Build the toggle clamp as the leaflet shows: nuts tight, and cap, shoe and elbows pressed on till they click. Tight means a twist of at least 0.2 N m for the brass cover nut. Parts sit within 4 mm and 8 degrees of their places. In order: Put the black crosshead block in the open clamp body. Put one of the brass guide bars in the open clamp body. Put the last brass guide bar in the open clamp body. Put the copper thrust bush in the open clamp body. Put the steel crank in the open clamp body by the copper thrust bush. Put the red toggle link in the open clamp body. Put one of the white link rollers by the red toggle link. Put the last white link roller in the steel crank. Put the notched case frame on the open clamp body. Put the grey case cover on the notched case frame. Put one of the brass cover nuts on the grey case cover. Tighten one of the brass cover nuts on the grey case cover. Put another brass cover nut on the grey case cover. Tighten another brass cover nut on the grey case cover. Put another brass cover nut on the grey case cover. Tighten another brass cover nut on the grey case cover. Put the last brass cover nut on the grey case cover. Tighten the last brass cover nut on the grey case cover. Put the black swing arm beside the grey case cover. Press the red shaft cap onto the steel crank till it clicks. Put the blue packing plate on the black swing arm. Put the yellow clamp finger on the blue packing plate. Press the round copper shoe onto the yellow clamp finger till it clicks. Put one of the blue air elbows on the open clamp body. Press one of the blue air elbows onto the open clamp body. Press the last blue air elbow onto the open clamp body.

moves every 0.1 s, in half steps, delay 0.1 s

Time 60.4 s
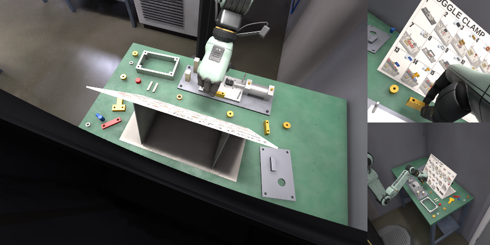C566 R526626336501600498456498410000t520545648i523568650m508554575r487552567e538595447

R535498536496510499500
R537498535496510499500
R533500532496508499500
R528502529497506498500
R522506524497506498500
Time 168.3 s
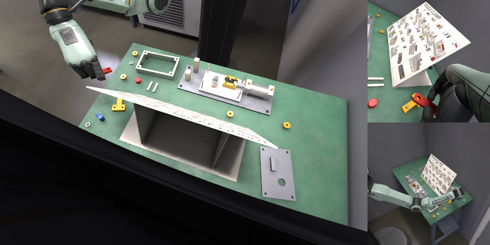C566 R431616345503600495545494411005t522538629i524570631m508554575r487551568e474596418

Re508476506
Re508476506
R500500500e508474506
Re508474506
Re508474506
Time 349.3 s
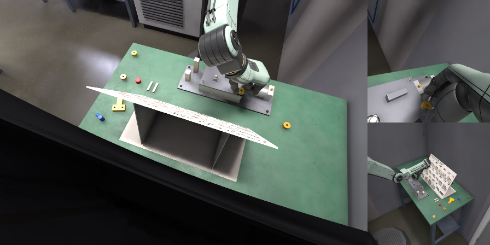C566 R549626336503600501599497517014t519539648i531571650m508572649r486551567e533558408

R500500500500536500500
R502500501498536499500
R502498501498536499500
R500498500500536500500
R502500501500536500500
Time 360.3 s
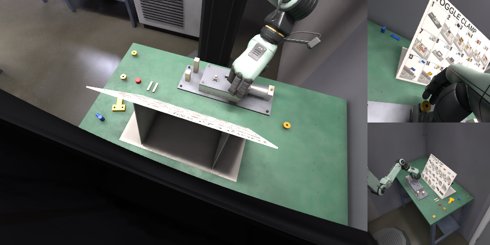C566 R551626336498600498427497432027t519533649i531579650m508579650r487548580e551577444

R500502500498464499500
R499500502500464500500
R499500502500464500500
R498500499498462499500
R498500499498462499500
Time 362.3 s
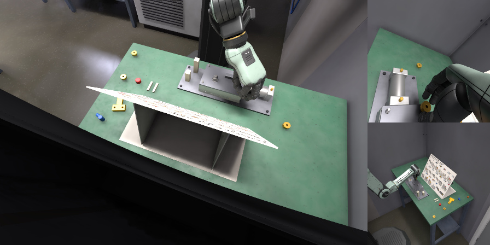C566 R550626337502600498561497421027t519533649i531579650m508579650r487548580e540577444

R500498500501464498500
R498500499501462498500
R498500499500462500500
R500500500500464500500
R500500500502464501500
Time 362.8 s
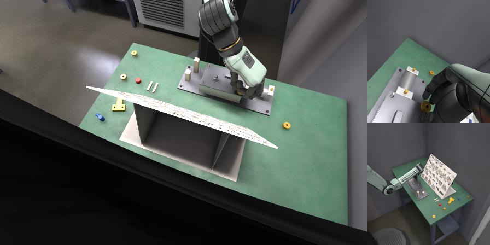C566 R550626337503600498586497448027t519533649i531579650m508579650r487548580e536574434

R498498499502464501500
R498498499501464498500
R498500499501464498500
R500500497500462500500
R501500498502462501500
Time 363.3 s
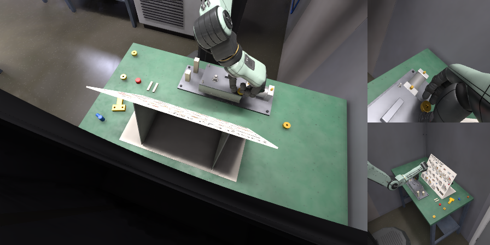C566 R549626337503600500598497481027t519533649i531579650m508579650r487548580e534568423

R502498501502464501500
R500498500500464500500
R501500498500464500500
R501500498502464501500
R500498500502464501500
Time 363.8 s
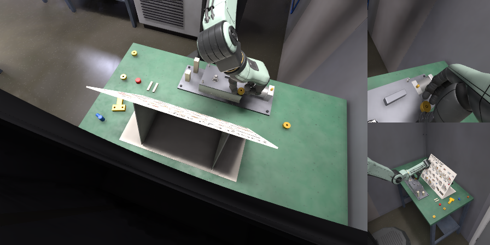C566 R549626336503600500598497517027t519533649i531579650m508579650r487548580e533560411

R498498499500466500500
R500498500500478500500
R500498500
R500500500
hold
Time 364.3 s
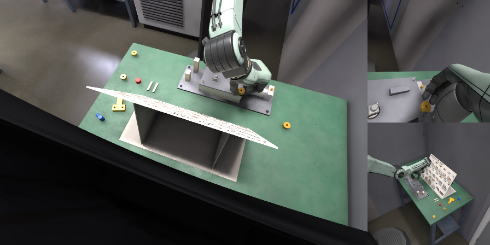C566 R549626336502600501593497537027t519533649i531579650m508579650r487548580e534553403

hold
hold
hold
R500502500
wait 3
R500500500500484500500
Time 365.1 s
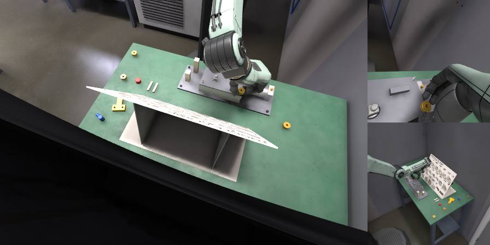C566 R549626336502600501593497537027t519533649i531579650m508579650r487548580e534553402

R500500500500468500500
R501498498500462500500
R501500498500464500500
R500498500500466500500
R500498500502470501500
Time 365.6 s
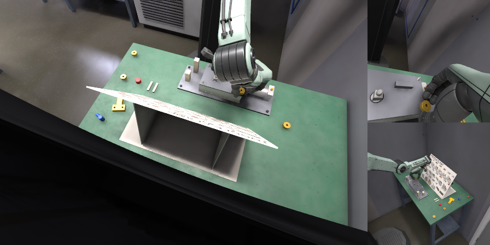C566 R549626335502600502582497557027t519533649i531579650m508579650r487548580e536544394

R500498500502478501500
R500498500500488500500
R500500500
hold
hold
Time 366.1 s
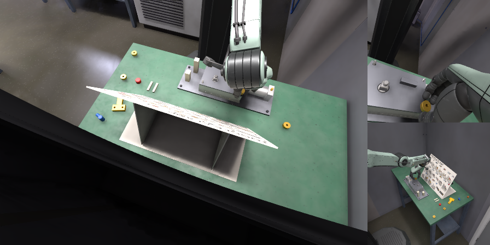C566 R549626335502600502568497573027t519533649i531579650m508579650r487548580e537534386

hold
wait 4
R500502500t501504500i500498500m500497500
Rt501506500i500496500m500495500
Rt500506500i500496500m500495500
R499500502t500505500i500496500m500495500
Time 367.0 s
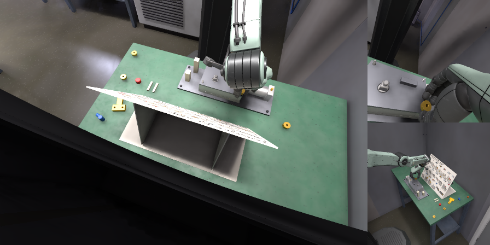C566 R549626335502600502569497573021t519536649i531577650m508576650r487548580e537533386

R499500502t500500499i500496500m500495500
Rt500505498i500499499m500498499
Rt502515495i499496498m500495497r500501497
Rt502519495i499495498m500494496r500500496
hold
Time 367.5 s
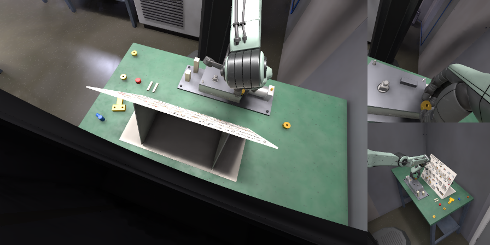C566 R549627335502600502569497573016t519538648i531574649m508573650r487548579e537534386

Rt502518494i499493498m499492496r500500497
Rt502520493i498492497m499490496r500500497
Rt502522492i498491497r500500497
Rm500490496r500501497
Rr500501497
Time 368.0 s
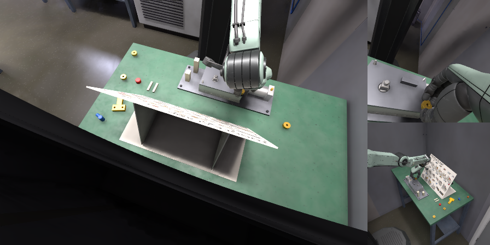C566 R549627335502600502569497573014t519540648i530573649m508573649r487548573e537534386

R502500501500502500500r500501497
R502500501500512500500
R500498503500524500500r500501498
R500498503500530500500
R500500503500534500500
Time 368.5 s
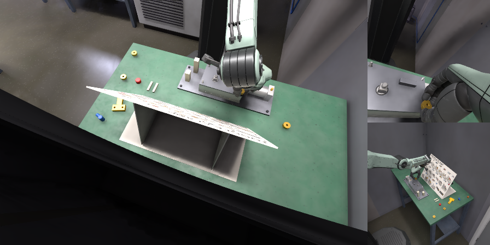C566 R549627335502600502575497566014t519540648i531573649m508573649r486550569e536540391

R500500503500538500500t503522493r500501499
R500498503500538500500
R502500501500538500500
R502500501498538499500
R500500503498538499500
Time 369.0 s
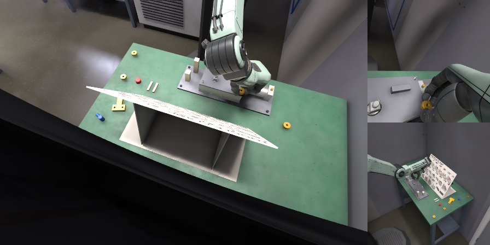C566 R549627336502600502593498536014t519540648i531573649m508573649r486551568e534553402

R502500501500538500500
R502500501500536500500
R502500501498536499500
R502500501498538499500
R502500501500538500500
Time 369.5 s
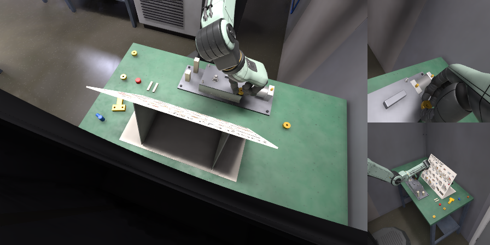C566 R549627336502600501600498505014t519540648i531573649m508573649r486551568e533563414

R502500501500538500500
R502500501498538499500
R502500501498538499500
R502500501500538500500
R502500501500538500500
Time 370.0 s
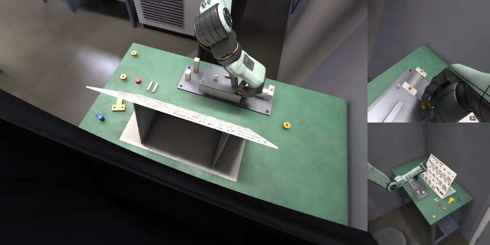C566 R549627337503600500594497465014t519541648i531573649m508573649r486551568e535570426

R502500501500536500500
R502500501500536500500t504521492m499489495
R502500501499538502500
R502500501497530500500
R501500498498514499500
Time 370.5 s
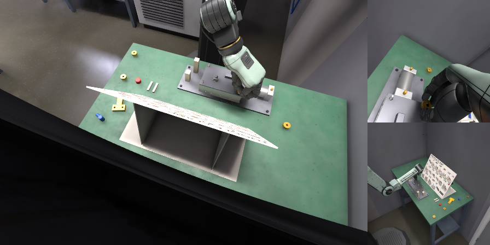C566 R549627337502600499576498434014t520541648i531574649m508573649r486551568e538575437

R501500498500504500500
hold
hold
R502498501500516500500
R502498501500532500500
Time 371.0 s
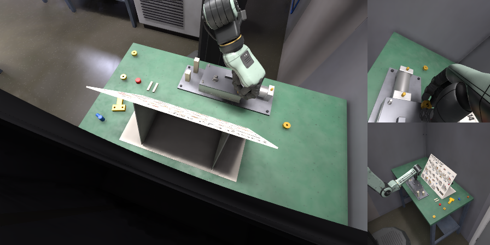C566 R550627337503600499571497430014t520541648i531574649m507573649r486551568e538576439

R503500500499536502500
R503500500499538502500
R502498501500538500500
R502498501500538500500
R503500500500538500500
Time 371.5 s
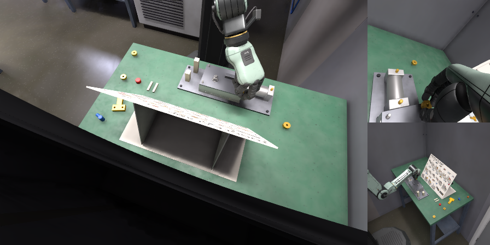C566 R550627337502600498544498410014t520541648i531574649m507573649r486551568e541578447

R501498498499538502500
R500498500499538502500
R501498498499538502500
R501498498500536500500t501521493i498490497m500490496
R501498498500536500500
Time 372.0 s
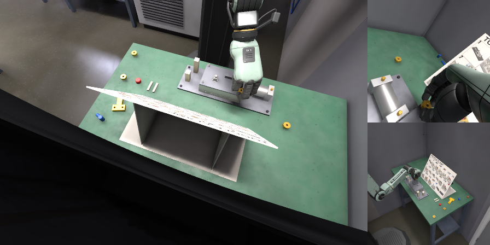C566 R551627337501600498508498400014t520541648i531574649m507572649r486551568e544580453

R501498498499538502500
R500498500499538502500
R500498500500536500500
R501500498500536500500
R501498498500538500500
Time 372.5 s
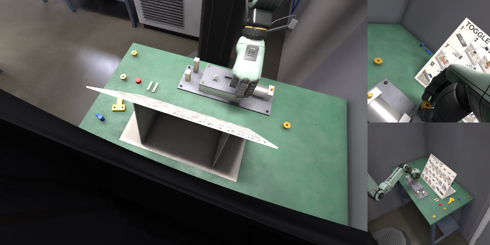C566 R551627337500600497473497404014t519540648i530573649m508572649r486551568e546580453

R500498500500538500500
R500500500502536501500
R500500500502536501500
R498498499500538500500
R498498499500534500500
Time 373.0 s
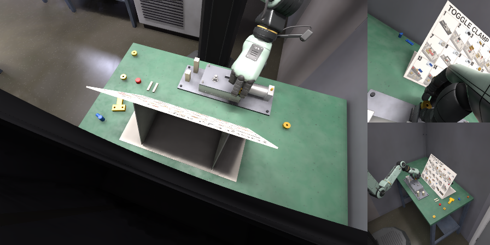C566 R551627337499600497441497420014t519540648i530573649m508572649r486551568e549579449

R498500499502520501500
hold
hold
R499498502500516500500
R500500500500532500500
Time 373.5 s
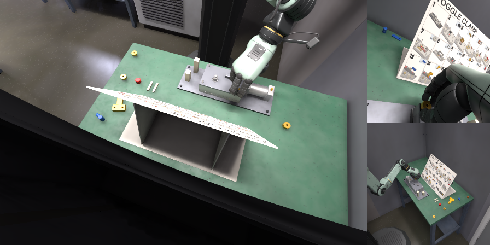C566 R551627336498600498428497431014t519540648i530573649m508572649r486551568e551578445

R498500499500536500500t501518494i499492497m500492496
R498498499500536500500t502520493i499491497m500491496
R498500499502538501500t502521493
R498500499502538501500
R498500499501536498500
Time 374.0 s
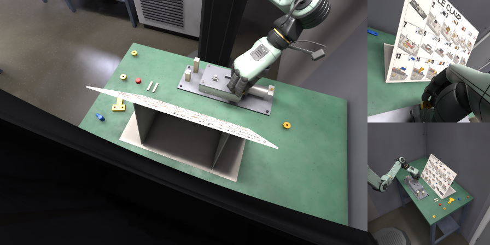C566 R552627336497600498409497459014t519540648i531573649m508572649r486551568e554574436

R498500499501536498500
R498498499502538501500
R498500499502538501500
R498500499501536498500
R498498499501536498500
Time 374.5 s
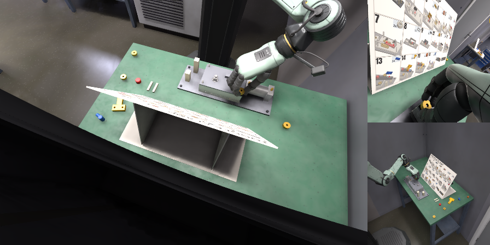C566 R552627335497600499400497494014t519540648i531573649m508572649r486551568e558569425

R498500499500538500500
R498500499500538500500
R498498499503536500500
R498500499503536500500
R497500500501538498500
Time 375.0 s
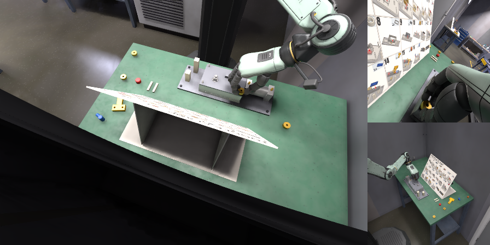C566 R551627335497600499403497526014t519540648i531573649m508572649r486551568e560561413

R497498500500538497500
R497500500501536498500
R497500500501536498500
R497498500501538498500
R497498500501536498500
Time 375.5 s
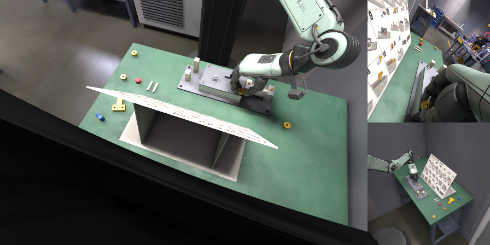C566 R551627334497600501419497558014t519540648i531573649m508572649r486551568e561551401

R499500502501522498500
hold
hold
Rt502516495i498493498m500493497
Rt501506498i499498499m500498499
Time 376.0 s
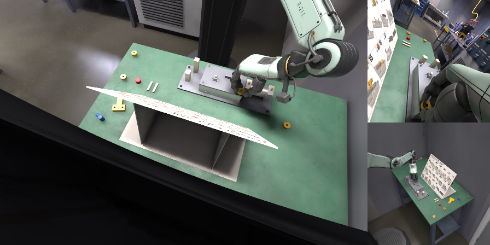C566 R551627334497600501433497574014t519540648i531573649m508572649r486551568e560544395

Rt500499500i500501500m500501500
hold
Ri500501500m500501500
Rt500500499i500501500m500501500
Rt500498500i500503500m500503500
Rt500497500i500504500m500504500
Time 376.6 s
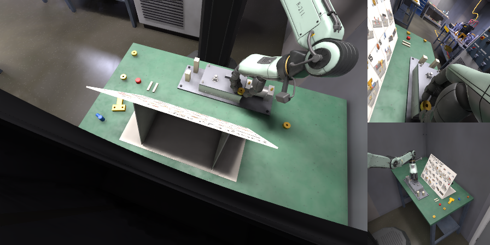C566 R550627335498600502432497574019t519537648i531575649m508574649r486551568e560544395

Ri500503500m500503500
Rt500498500i500501500r500499503
Rr500499506
Rm500501500r500499506
Rt501499500r500499507
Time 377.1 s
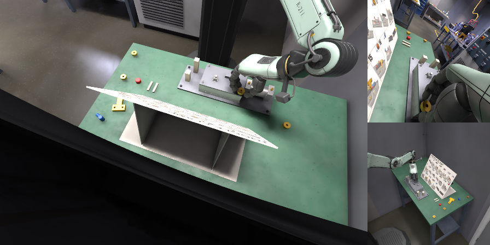C566 R551627335498600502432497574025t519534648i531578649m508578649r487550572e560544395

Rr500499506
Rr500499505
R500498500500498500500
R500500500500484500500
R500500500500468500500
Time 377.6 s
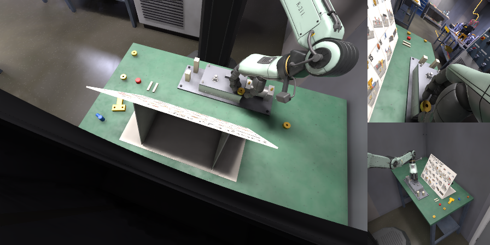C566 R551626334498600502431497572026t520533648i531578649m508579649r487549580e560545395

R500500503500464500500
R500500503500464500500
R500500500500462500500
R500500500499462502500
R500502500499464502500
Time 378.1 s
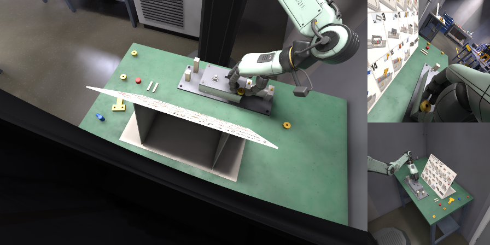C566 R551626335498600501412497547026t520533648i531578649m508579649r487549580e560556406

R502502501500462500500
R502500501500462500500
R499500502499464502500
R499500502497464500500
R500500503498464499500
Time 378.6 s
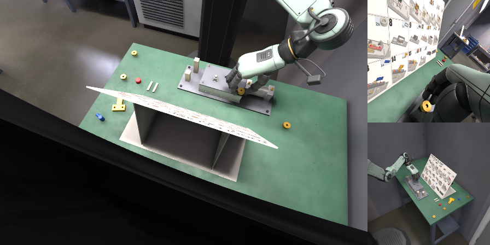C566 R551626335497600500400497509026t520533648i531578649m508579649r487549580e560565418

R499500502500464500500
R500502500500462500500
R500502500500462500500
R499500502499464502500
R499500502497464500500
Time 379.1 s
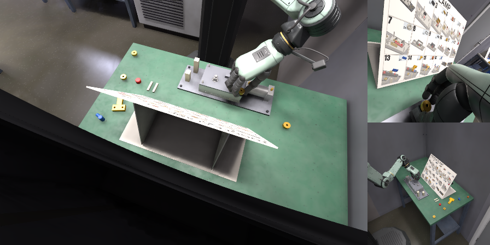C566 R551627335497600500403497476026t520533648i531578649m508579649r487549580e556572430

R499500502498464499500
R499500502500464500500
R500500500500464500500
R500500500498464499500
R499500502498462499500
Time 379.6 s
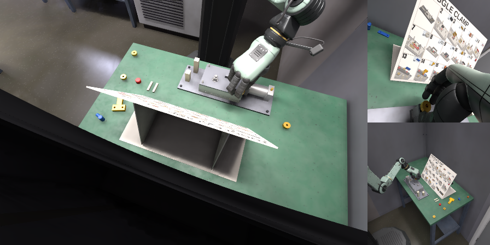C566 R551626336498600498420497441026t520533648i531578649m508579649r487549580e553576440

R499500502500462500500
R499500502500464500500
R499502502498464499500
R500500500498464499500
R500500500498464499500
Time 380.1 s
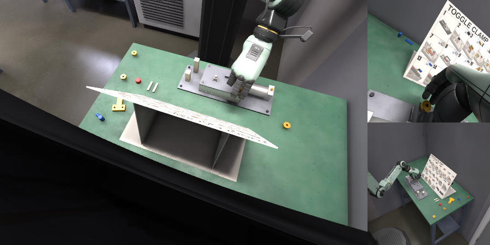C566 R551627336499600498443497418026t520533648i531578649m508579649r487549580e549579449

R498500499498464499500
R499500502500462500500
R499500502500462500500
R498500499500464500500
R498500499500464500500
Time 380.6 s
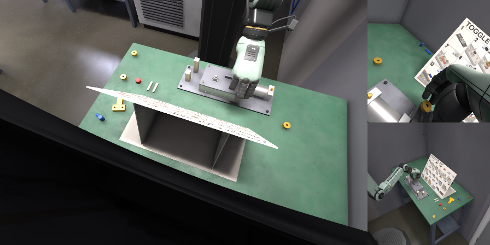C566 R551627337499600497480497402026t520533648i531578649m508579649r487549580e546580453

R500500500498464499500
R499500502500464497500
R499500502501462498500
R498500499500462500500
R498500499500464500500
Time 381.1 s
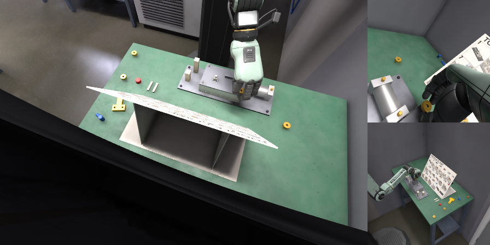C566 R551627337501600497516497401026t520533648i531578649m508579649r487549580e543580453

R498500499500464500500
R499500502500464500500
R499500502501464498500
R500500500501462498500
R498500499500462500500
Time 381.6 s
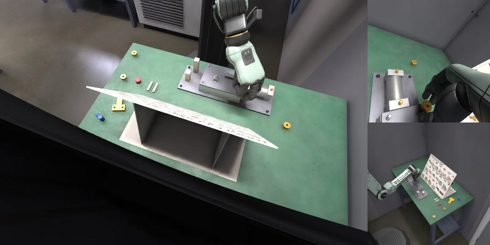C566 R550627337502600498546497411026t520533648i531578649m508579649r487549580e541578447

R498500499500464500500
R498500499501464498500
R500498500501462498500
R500500500502464501500
R498500499502464501500
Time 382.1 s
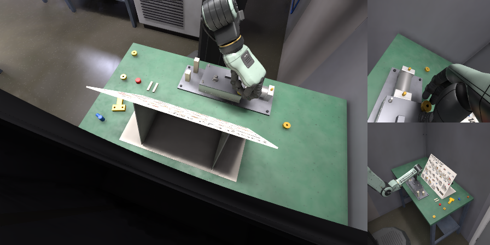C566 R550626337503600498575497434026t520533648i531578649m508579649r487549580e538575438

R498500499501464498500
R500500500501464498500
R500498500500462500500
R500498497500462500500
R500500497500464500500
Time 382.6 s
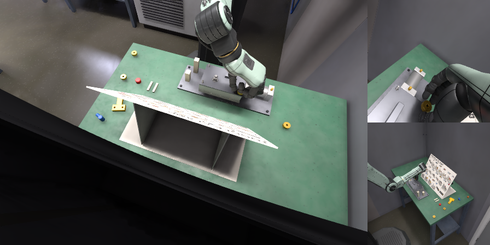C566 R549627337503600499593497464026t520533648i531578649m508579649r487549580e535571427

R500500500502464501500
R500498500502464501500
R500498500500464500500
R500500500501464498500
R501500498503462500500
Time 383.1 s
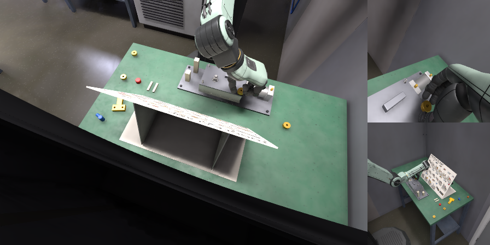C566 R549627337503600500600497503026t520533648i531578649m508579649r487549580e533564416

R500500497500462500500
R498500499500464500500
R500498500502466501500
R501496498500480500500
R502498501500494500500
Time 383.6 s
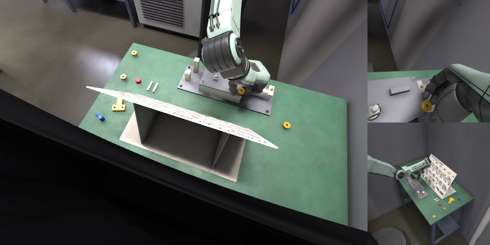C566 R549626336503600501593497536026t520533648i531578649m508579649r487549580e533554403

hold
R500500500
hold
R498500499500498500500
R500500500500484500500
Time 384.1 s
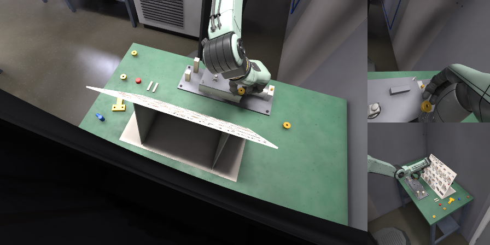C566 R549627336503600502593497537026t520533648i531578649m508579649r487549580e534553402

R500500500500470500500
R501500498500464500500
R501498498500464500500
R500498500499466502500
R500500500500472503500
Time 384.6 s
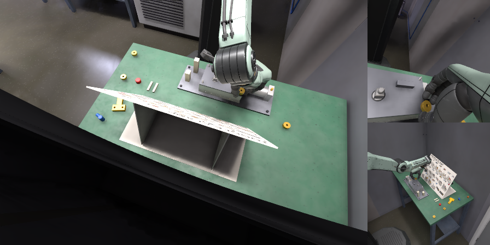C566 R549627336503600502578497562026t520533648i531578649m508579649r487549580e535544393

R500500500502478501500
R500498500500488500500
R500498500500496500500
hold
hold
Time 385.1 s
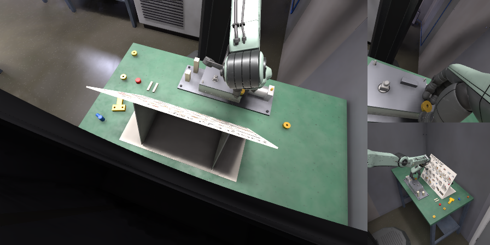C566 R549627335502600502569497573026t520533648i531578649m508579649r487549580e537534387

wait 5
Rt500502500m500499500
Rt500505500i499497500m500496500
hold
Rt500504500m500496500
R500500500t500499500i500497500m500496500
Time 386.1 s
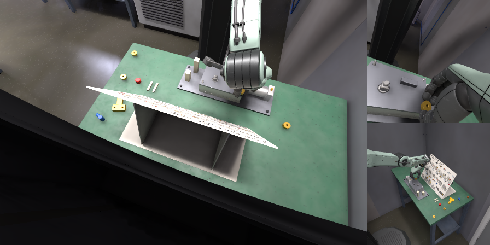C566 R549627335502600502569497573020t520537649i531576649m508576649r487549580e537534386

Ri500497501m500501500
hold
Ri500496500
Rt500505499i500498499m500497499
Rt501510497i499496498m500494498r500500496
Rt501510497
